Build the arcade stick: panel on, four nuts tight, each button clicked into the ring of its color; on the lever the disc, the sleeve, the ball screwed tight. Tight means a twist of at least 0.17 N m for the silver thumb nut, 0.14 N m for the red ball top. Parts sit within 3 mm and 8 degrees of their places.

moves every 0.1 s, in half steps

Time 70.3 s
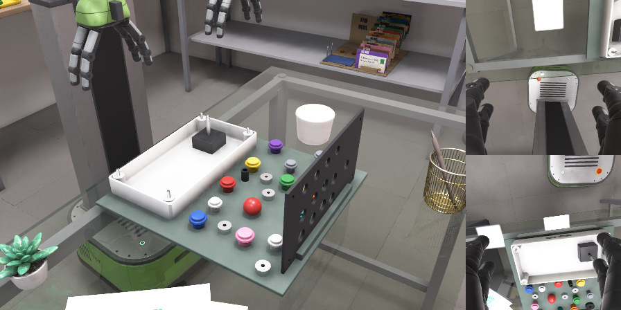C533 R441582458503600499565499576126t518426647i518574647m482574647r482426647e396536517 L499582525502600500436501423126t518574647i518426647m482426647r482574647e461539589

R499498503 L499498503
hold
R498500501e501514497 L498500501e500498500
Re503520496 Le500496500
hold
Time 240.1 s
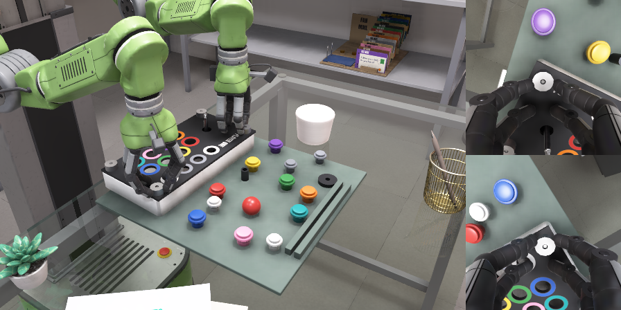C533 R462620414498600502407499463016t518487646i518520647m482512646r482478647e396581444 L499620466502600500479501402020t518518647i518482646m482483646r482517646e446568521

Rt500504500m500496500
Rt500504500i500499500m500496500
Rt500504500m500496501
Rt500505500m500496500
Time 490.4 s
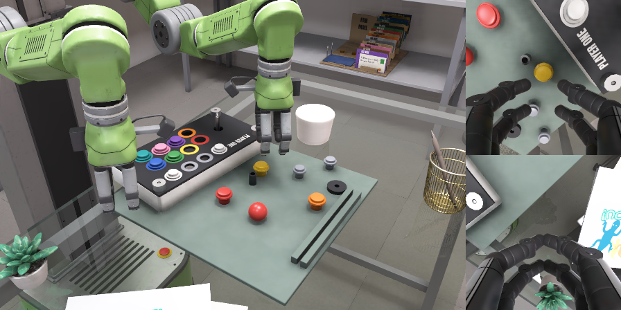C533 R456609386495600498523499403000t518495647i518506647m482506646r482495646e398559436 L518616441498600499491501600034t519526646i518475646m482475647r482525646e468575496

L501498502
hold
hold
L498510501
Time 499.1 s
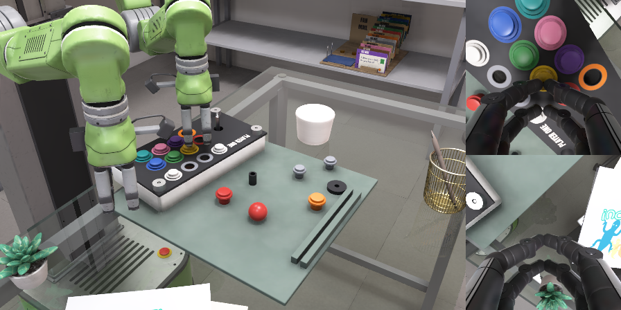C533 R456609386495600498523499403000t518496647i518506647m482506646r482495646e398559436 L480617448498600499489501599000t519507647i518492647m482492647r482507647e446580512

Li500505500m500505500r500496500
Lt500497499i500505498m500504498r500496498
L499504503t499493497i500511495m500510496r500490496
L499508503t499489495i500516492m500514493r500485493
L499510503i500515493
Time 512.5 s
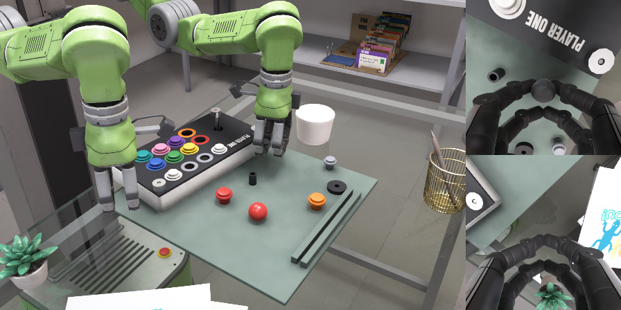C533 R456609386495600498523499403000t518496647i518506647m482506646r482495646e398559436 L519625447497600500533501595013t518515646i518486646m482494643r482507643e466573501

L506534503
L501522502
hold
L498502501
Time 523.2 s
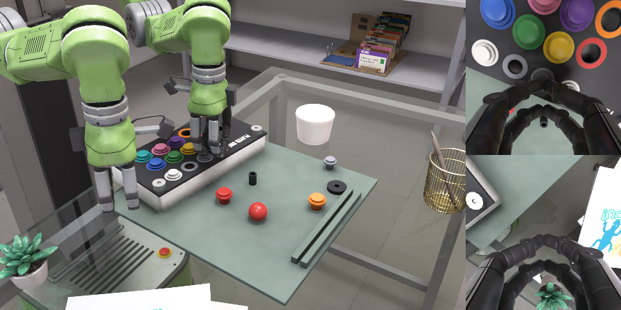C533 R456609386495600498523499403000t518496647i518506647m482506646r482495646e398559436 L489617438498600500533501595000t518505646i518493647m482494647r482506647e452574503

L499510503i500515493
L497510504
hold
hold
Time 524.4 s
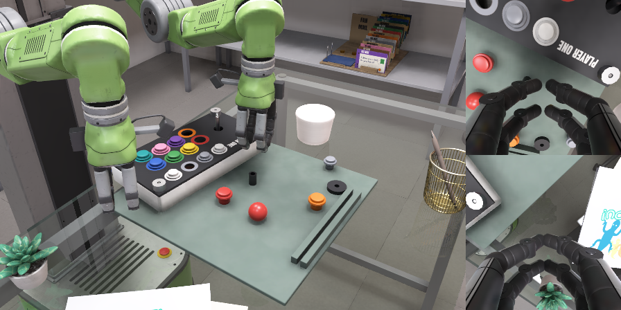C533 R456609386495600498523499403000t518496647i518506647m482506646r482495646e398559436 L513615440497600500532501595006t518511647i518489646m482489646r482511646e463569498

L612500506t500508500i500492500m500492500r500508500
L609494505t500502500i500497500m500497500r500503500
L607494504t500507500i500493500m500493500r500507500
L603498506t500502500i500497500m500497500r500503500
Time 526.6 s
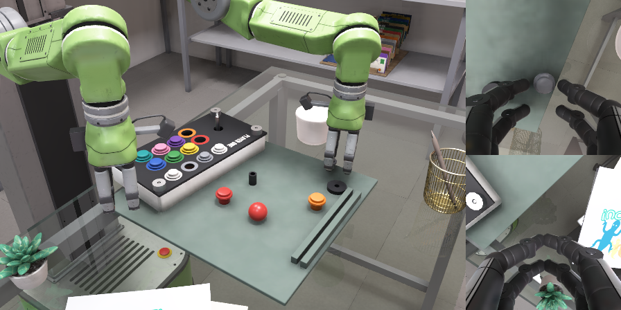C533 R456609386495600498523499403000t518496647i518506647m482506646r482495646e398559436 L553629443498600500532501595033t518524647i518476647m482475646r482525646e492555489

hold
hold
Lt500494500i500505500m500505500r500495500
Lt500489500i500511500m500511500r500490500
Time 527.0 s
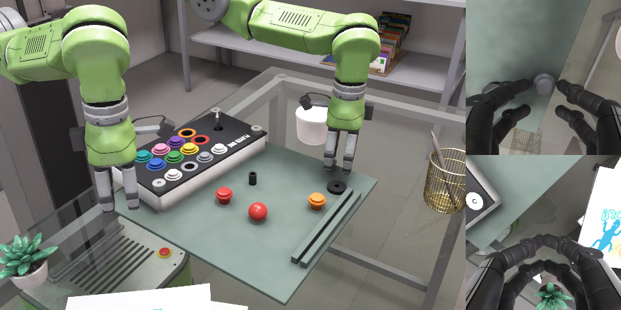C533 R456609386495600498523499403000t518496647i518506647m482506646r482495646e398559436 L553629443498600500532501595028t518521647i518478647m482477646r482522646e492555489

Lt500497500i500503500m500503500r500497500
Lt500496498i500507498m500506498r500494498
Lt500493496i500512495m500508496r500492496
Lt500491496i500513495m500510496r500489496
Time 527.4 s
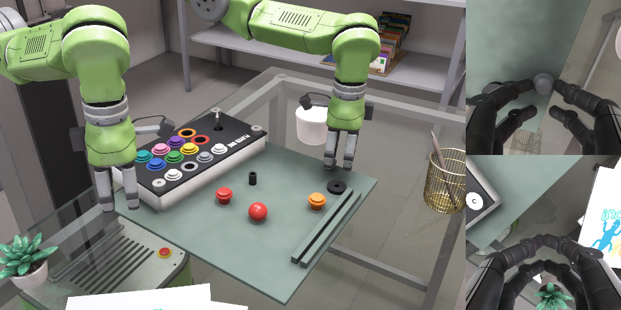C533 R456609386495600498523499403000t518496647i518506647m482506646r482495646e398559436 L553629443498600500532501595022t518519646i518481646m482487644r482513644e492555489

hold
Lt500491497i500513496m500505499
hold
Lm500501500
hold
L498496501
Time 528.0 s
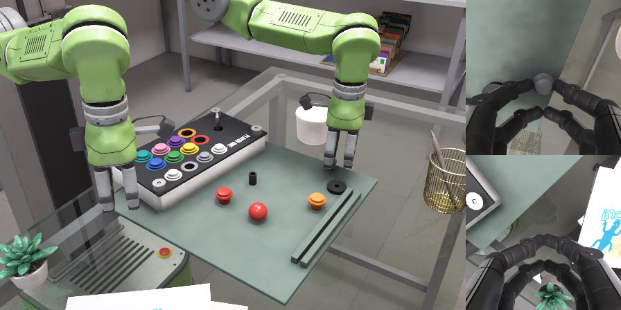C533 R456609386495600498523499403000t518496647i518506647m482506646r482495646e398559436 L553629443498600500532501595022t518518646i518481646m482492642r482508642e492555489

L498490501
L498480501
L498472501
L488464499
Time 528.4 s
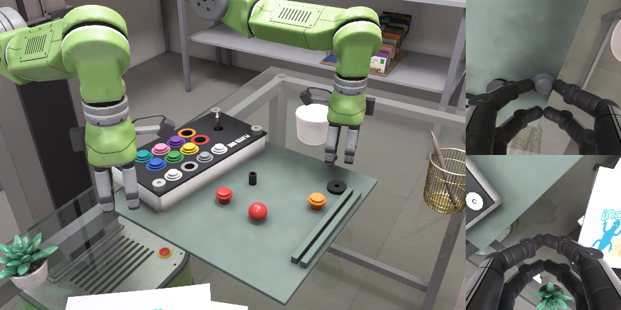C533 R456609386495600498523499403000t518496647i518506647m482506646r482495646e398559436 L553625442499600500532501595022t518518646i518481646m482492642r482508642e492555489

L474458498
L455456497
L429456495
L409464492501498502500
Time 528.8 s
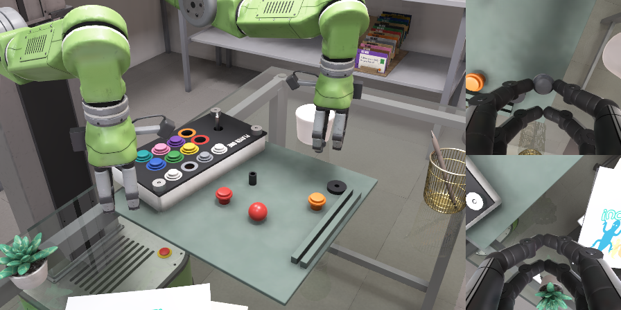C533 R456609386495600498523499403000t518496647i518506647m482506646r482495646e398559436 L544616441499600499532501595022t518518646i518481646m482492642r482508642e484559491

L401472489
L398482487
L396490487
L396494487501498502500
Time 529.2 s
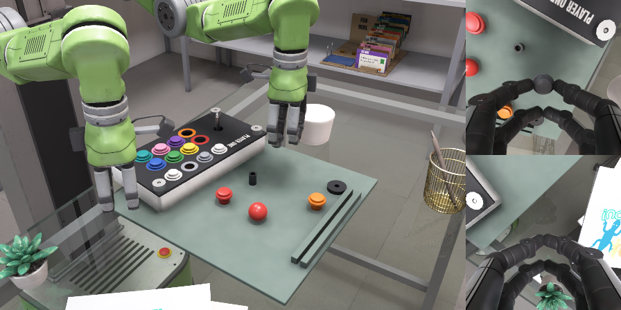C533 R456609386495600498523499403000t518496647i518506647m482506646r482495646e398559436 L522611438499600499531501595022t518518646i518481646m482492642r482508642e470566494

L394494484
L396496483
L398498484502498504500
L402500486
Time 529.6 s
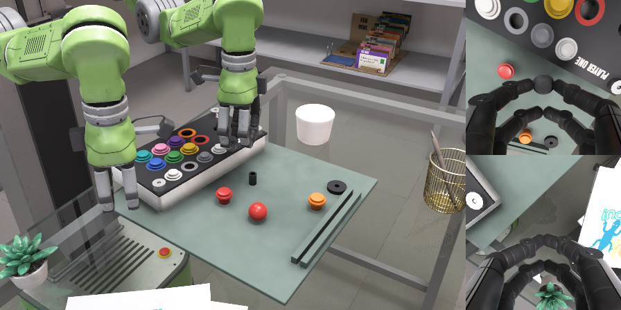C533 R456609386495600498523499403000t518496647i518506647m482506646r482495646e398559436 L500610434499600499529501596022t518518646i518481646m482492642r482508642e459569496

L408504488501498502500
L423510491
L445520495
L467526497
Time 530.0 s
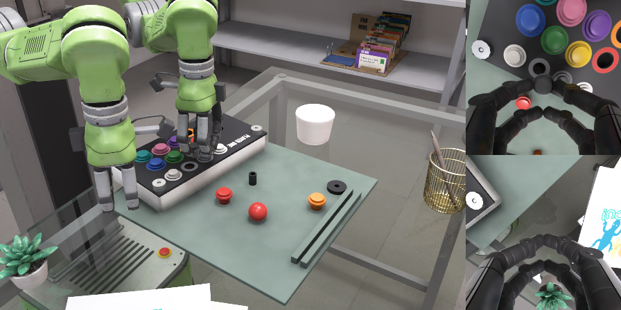C533 R455609386495600498523499403000t518496647i518506647m482506646r482495646e398559436 L483613432499600500528501596022t518518646i518481646m482492642r482508642e451573498

L486522499
L496514500
hold
hold
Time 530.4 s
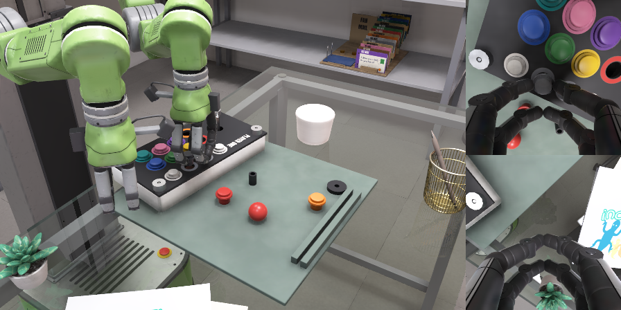C533 R456609386495600498523499403000t518496647i518506647m482506646r482495646e398559436 L481616431498600500528501596022t518518646i518481646m482492642r482508642e451575498

hold
L501500502
L503502501
hold
Le498490505
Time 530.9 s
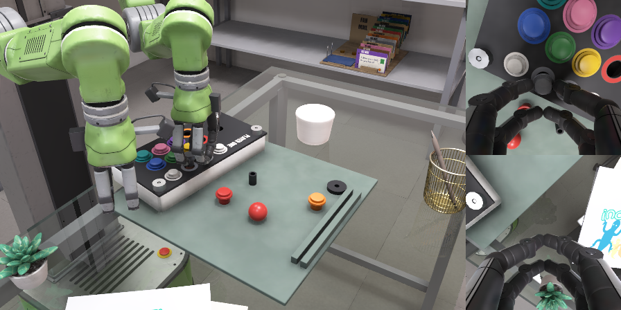C533 R456609386495600498523499403000t518496647i518506647m482506646r482495646e398559436 L482617431498600500528501596022t518518646i518481646m482492642r482508642e451575498

L499500503
hold
hold
L498498501
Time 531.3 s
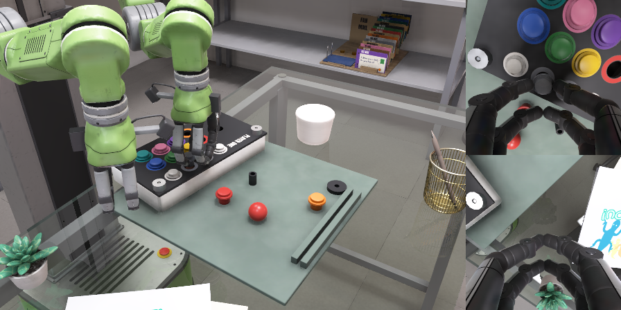C533 R456609386495600498523499403000t518496647i518506647m482506646r482495646e398559436 L482617431498600500528501596022t518518646i518481646m482492642r482508642e451574499

L497496499
Li500514495
hold
hold
L499504503
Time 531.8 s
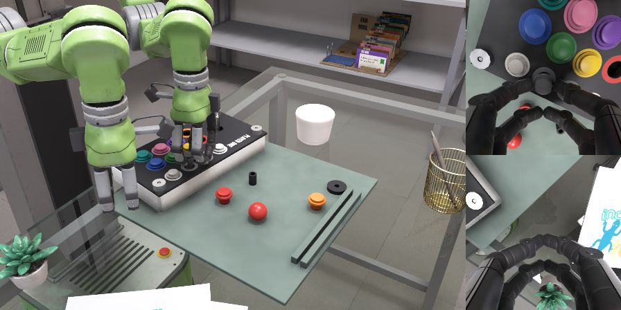C533 R456609386495600498523499403000t518496647i518506647m482506646r482495646e398559436 L481617431498600500528501596021t518518646i518481646m482492642r482508642e451574498

L501508502
L500508500
L500508500
Lt500491498i500513496m500502500r500498500
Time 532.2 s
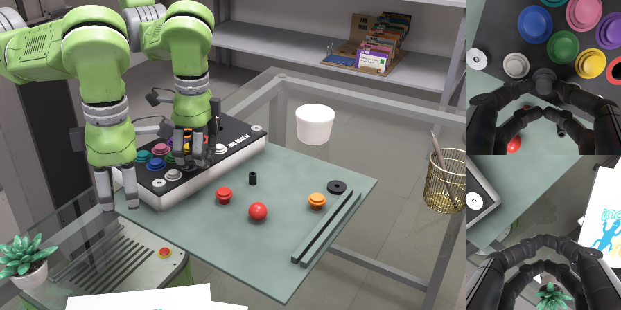C533 R456609386495600498523499403000t518496647i518505646m482506646r482496646e398559436 L481619431498600500528501596019t518518646i518482646m482492642r482508642e451575498

hold
hold
hold
L499502503
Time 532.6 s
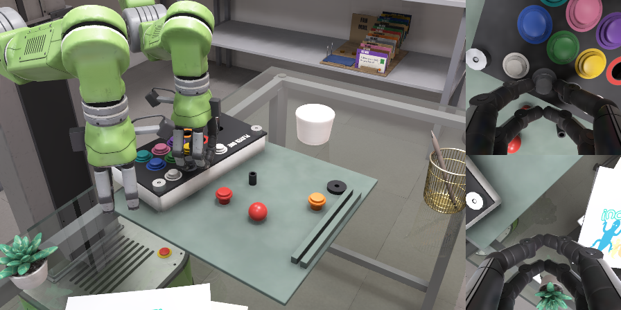C533 R456609386495600498523499403000t518496647i518506647m482506646r482495646e398559436 L481619431498600500528501596021t518519647i518481646m482493643r482507643e451575498

L498506501t500492497i500511496
Lt500497499i500504499m500501500r500499500
Lt500501500i500499500m500499500r500501500
Lt500501500m500498500r500502500
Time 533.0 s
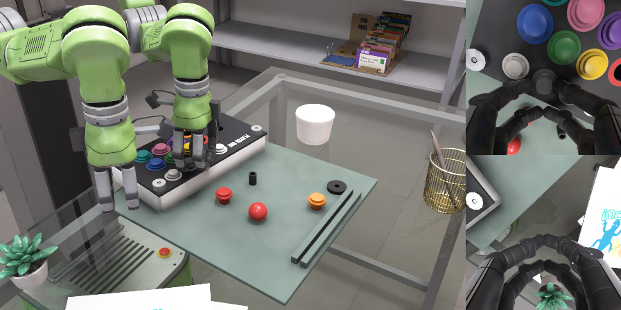C533 R456609386495600498523499403000t518496647i518506647m482506646r482495646e398559436 L481620431498600500528501596024t518520647i518480647m482492643r482508643e451575498

Lt500502500i500498500m500498500r500502500
Lt500502500i500498500m500497500r500503500
Lt500505500i500495500m500492501r500508501
Lt500503499i500496500m500489502r500511502
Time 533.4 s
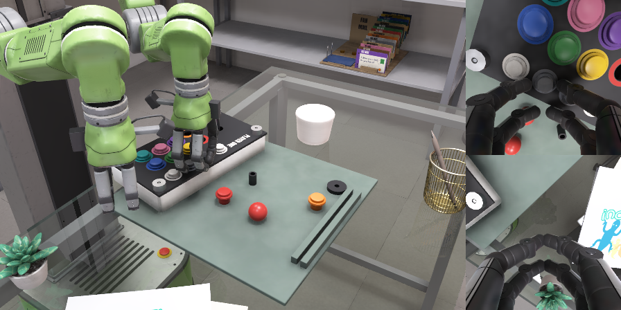C533 R456609386495600498523499403000t518496647i518506647m482506646r482495646e398559436 L481620430498600500528501596031t518524647i518477647m482487644r482513643e451576498

Li500498500m500489503r500511503
Lt500499500m500492503r500508503
L501498502t500499500r500505502
L499488503m500497501
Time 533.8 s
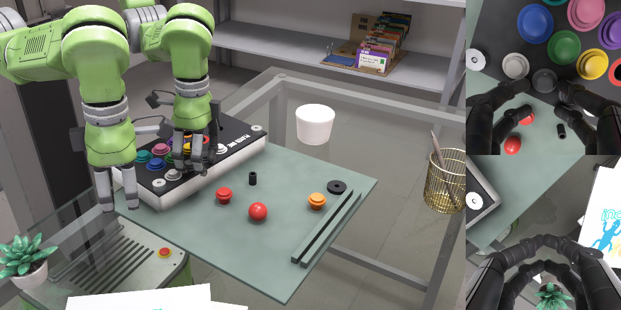C533 R456609386495600498523499403000t518496647i518506647m482506646r482495646e398559436 L481619430498600500528501596032t518524647i518476647m482478647r482523646e451575498

L499480503t500497500i500503500m500503500r500498500
L499484503t500492500i500509500m500505500r500493500
L498492505t500490500i500511500r500495500
Lt500495500i500506500m500505500r500495500
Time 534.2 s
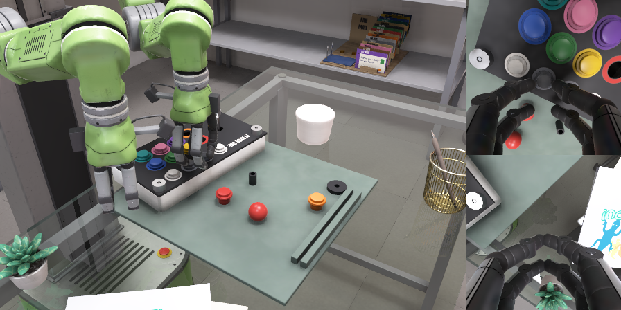C533 R456609386495600498523499403000t518496647i518506647m482506646r482495646e398559436 L481617431498600500528501596016t518516647i518484647m482482647r482518646e451574498

Lt500496500i500505500m500505500r500495500
Lt500498499i500503499m500504499r500497499
Lt500494498i500509497m500508497r500492497
Lt500496500i500505500m500504500r500496500
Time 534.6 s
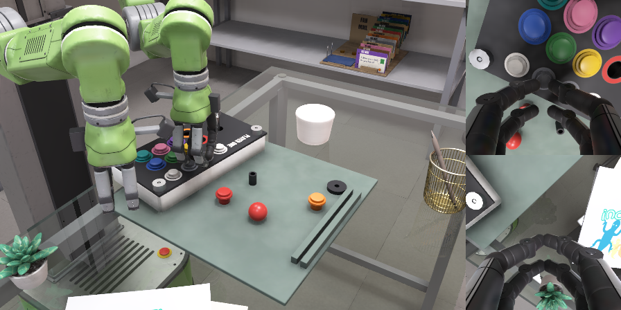C533 R456609386495600498523499403000t518496647i518506647m482506646r482495646e398559436 L481617431498600500528501596005t518511645i518490645m482488645r482512645e451574498

Lt500497501m500503501
Lt500498501i500502501m500502501r500499501
Lt500496500i500504500m500504500r500497500
Lt500495500i500505500m500505500r500496500
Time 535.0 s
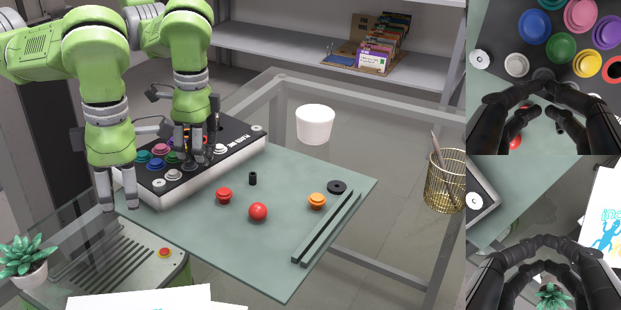C533 R456609386495600498523499403000t518496647i518506647m482506646r482495646e398559436 L481617431498600500528501596000t518508647i518493647m482492646r482509646e451574498

Lt500496500m500504500
Li500503500m500504500r500496501
L499502503i500503499m500502500r500499500
Re502502499 L499506503t500494497i500509496m500507497r500494497e499496503
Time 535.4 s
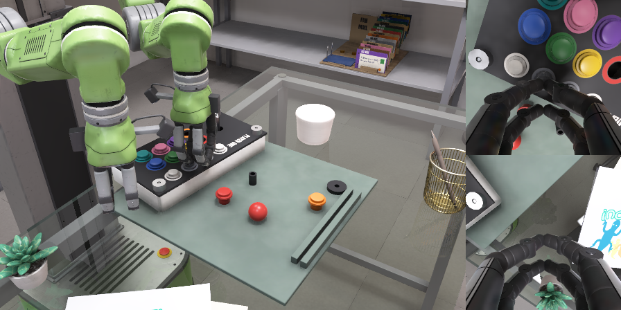C533 R456609386495600498523499403000t518496647i518506647m482506646r482495646e398559436 L481617431498600500528501596000t518507647i518494648m482494647r482508647e451574498

L500508500t500490495i500514493m500512494r500489494
L500512500t500489495i500516493m500514493r500487494
L499510503t500489495i500515493
hold
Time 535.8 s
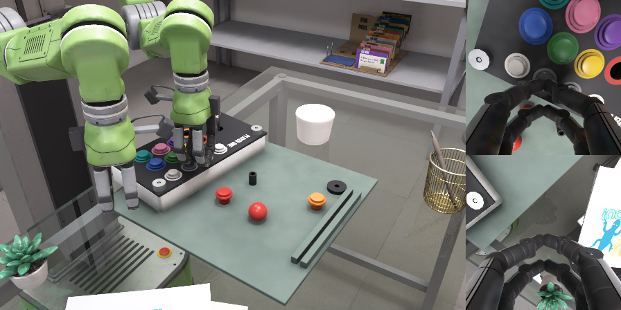C533 R455609386495600498523499403000t518496647i518506647m482506646r482495646e398560436 L481618431498600499528501596000t518506647i518495647m482495646r482506646e451574498

hold
R495498496e503512496 L500502504
R492498489 L502494504
R489498488 L509486495t500493497i500510495m500508496r500492496
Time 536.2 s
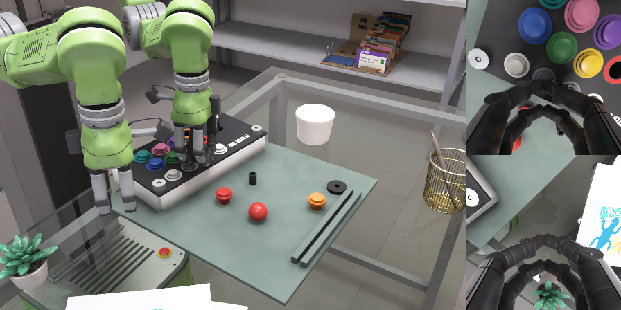C533 R454609384495600498523499403000t518496647i518506647m482506646r482495646e399561435 L482617431498600500528501596000t518505647i518494647m482495646r482506646e451574498

R490498490 L520480487t500499499i500503498m500502499r500497499
R493500495e503508496 L530482480t500508500i500492500m500492501r500507501
L537488471499498498500t500503500i500497500m500497501r500502501
L543494466t500507500i500493500m500493500r500507500
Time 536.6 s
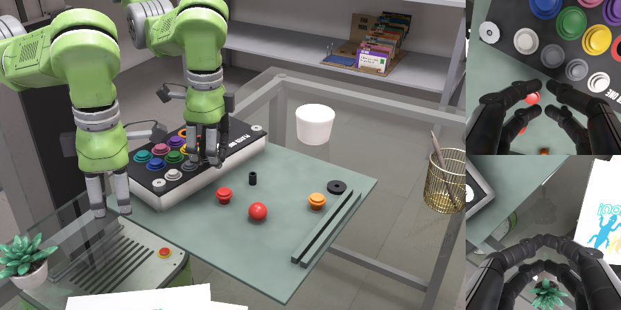C533 R453609383495600498523499403000t518496647i518506647m482506646r482495646e399562435 L489614425498600500528501596004t518510647i518490647m482491647r482510647e455571492

L544496468500498500500t500502500i500497500m500497500r500502500
L538500473t500507500i500492500m500492500r500507500
L529502478t500502500i500498500m500497500r500502500
L519504485t500506500i500493500m500493500r500507500
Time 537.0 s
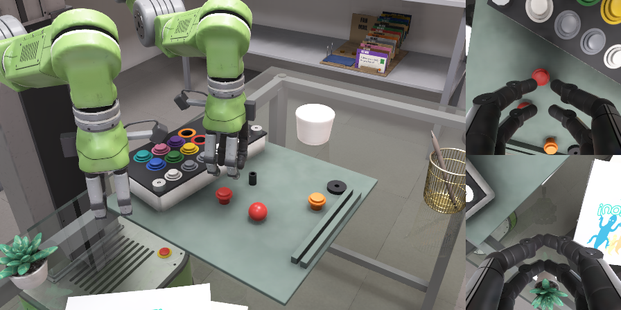C533 R453609383495600498523499403000t518496647i518506647m482506646r482495646e399562435 L497615419498600501527500596015t518516647i518485647m482485647r482515647e461567485

L511504492t500510500i500490500m500490500r500511500
L505504497497498499500t500511500i500488500m500488500r500512500
Lt500508500
hold
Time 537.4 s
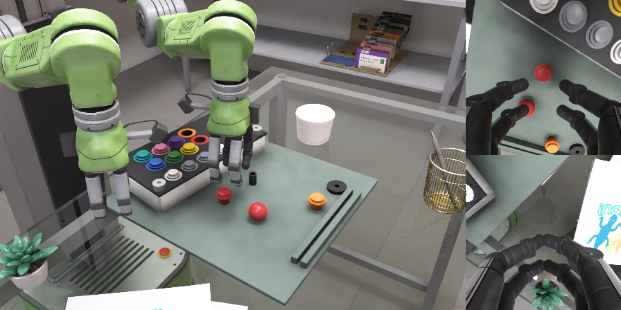C533 R453609383495600498523499403000t518496647i518506647m482506646r482495646e398562435 L498615418498600500526501597037t518527647i518473647m482473647r482526647e462567484

hold
hold
hold
R500498504
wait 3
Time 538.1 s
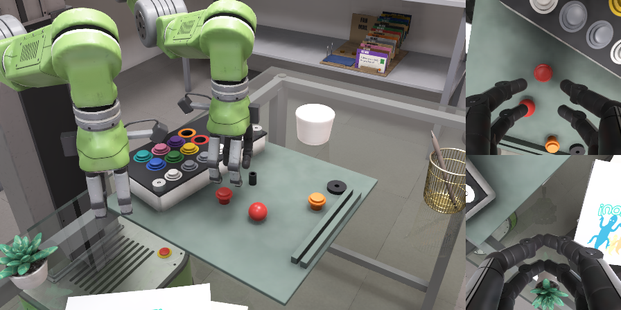C533 R454609383495600498523499403000t518496647i518506647m482506646r482495646e398562435 L498615418498600500526501597039t518527647i518472647m482472647r482527647e462567484

L499510503
L499526503
L500544500
L499556498
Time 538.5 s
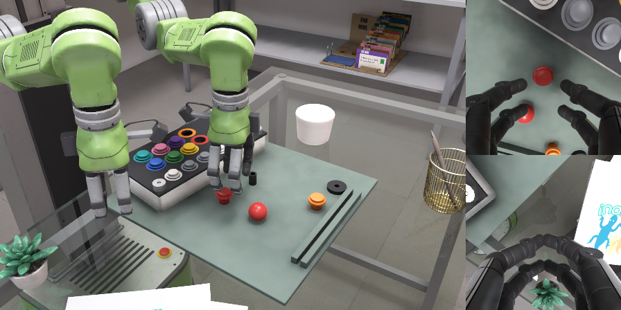C533 R453609383495600498523499403000t518496647i518506647m482506646r482495646e398562435 L498621417498600500526501597039t518528647i518472647m482472647r482527647e462569484

L497546499
L498528501
L498512501
hold
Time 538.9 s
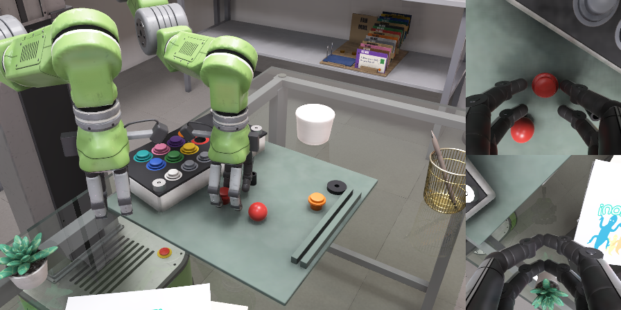C533 R454609383495600498523499403000t518496647i518506647m482506646r482495646e398562435 L498629417498600500526501597039t518528647i518472647m482472647r482527647e461571485

L499498503
hold
Lt500497500i500503500m500503500r500497500
Lt500491500i500509500m500509500r500491500
Lt500496500i500503500m500503500r500498500
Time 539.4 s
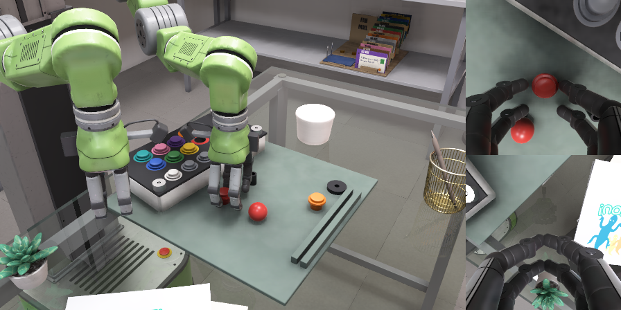C533 R454609383495600498523499403000t518496647i518506647m482506646r482495646e398562435 L498629417498600500526501597033t518524647i518475647m482475647r482524647e461571485

Lt500495499i500507498m500508498r500493498
Lt500493497i500512496m500511496r500490496
Lt500491497i500514496m500513496r500487496
hold
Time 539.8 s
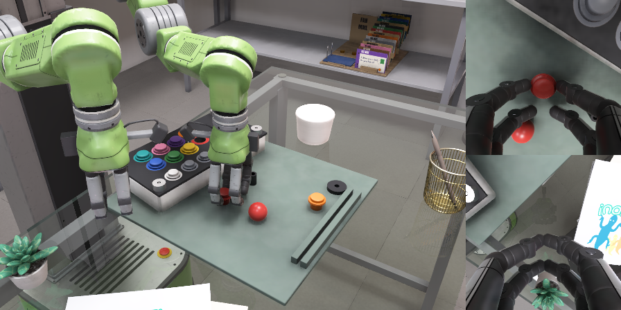C533 R453609383495600498523499403000t518496647i518506647m482506646r482495646e398562435 L498629417498600500526501597027t518522646i518478646m482487644r482514644e461571485

Lt500490497i500514496m500506499r500494499
Lm500503499
hold
hold
L499494503
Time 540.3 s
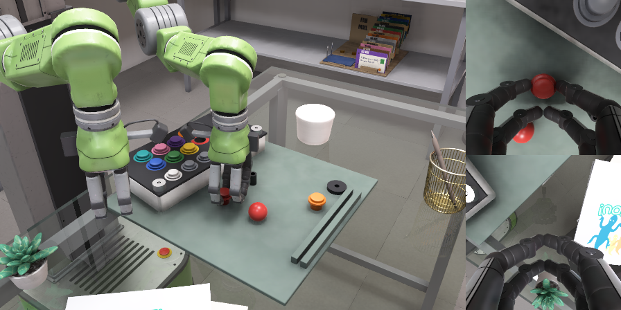C533 R453609383495600498523499403000t518496647i518506647m482506646r482495646e398562435 L498629417498600500526501597027t518521646i518478646m482492642r482508643e461571485

L502488504
L502480504
L499472503
L497456504
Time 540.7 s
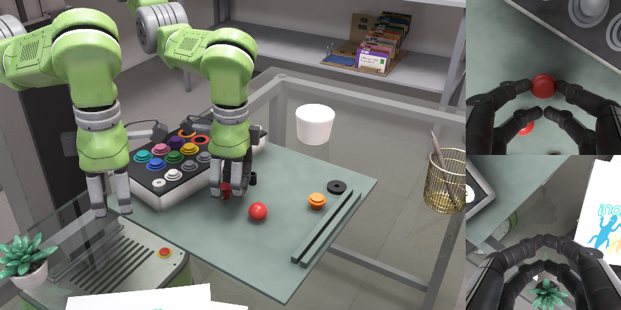C533 R454609383495600498523499403000t518496647i518506647m482506646r482495646e398562435 L498625417498600499526501597027t518521646i518478646m482492642r482508643e461570485

L494444510500496500500
L488446533500484500500
L481454558501474502500
L474464579503464501500
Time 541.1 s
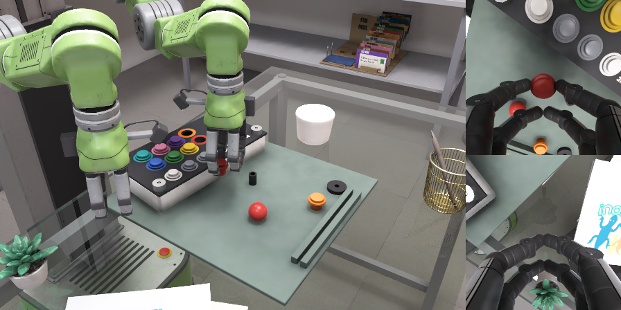C533 R453609383495600498523500403000t518496647i518506647m482506646r482495646e398562435 L496614424498600498516502599027t518521646i518478646m482492642r482508643e459570490

L470472593503458501500
L468480601501454502500
L467488604503454501500
L469502596503456501500
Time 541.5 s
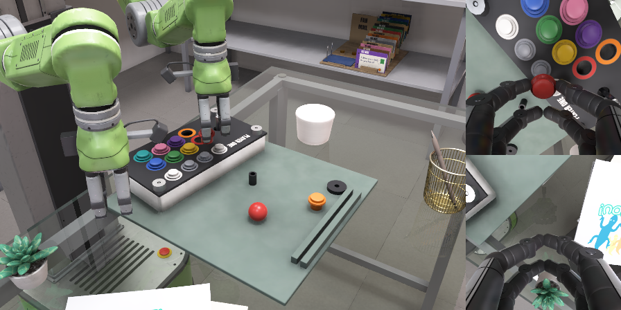C533 R453609383495600498523500403000t518496647i518506647m482506646r482495646e399562435 L488609445499600497483502598027t518521646i518478646m482492642r482508643e451574507

L474514584503460501500
L482526564504470503500
L486532542504480503500
L493530522503488501500
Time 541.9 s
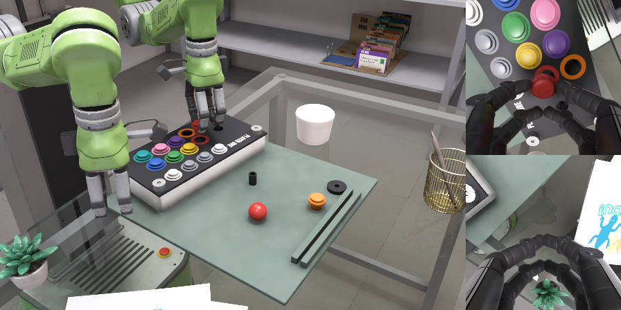C533 R453609383495600498523499403000t518496647i518506647m482506646r482495646e399562435 L484613458499600498461502592027t518521646i518478646m482492642r482508643e445579518

L499522507
L500510500
Lt500493498i500510497m500496501r500504501
Lt500496499i500506499m500492503r500507503
